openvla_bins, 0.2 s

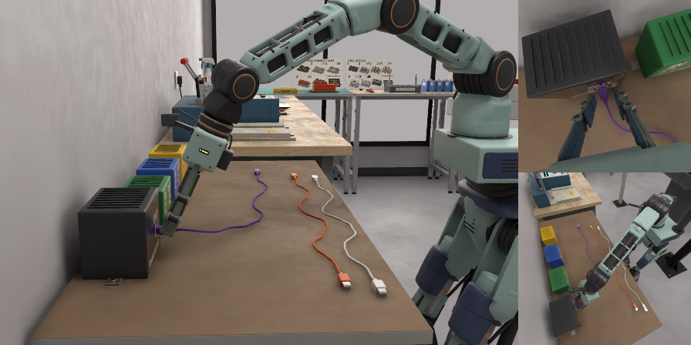R -161 88 1011, -42 89 19, -4 -23 97, 40. Base. Camera 1244, 0 -97 -23

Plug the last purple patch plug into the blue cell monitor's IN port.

135 114 127 128 132 129 74 128 128 128
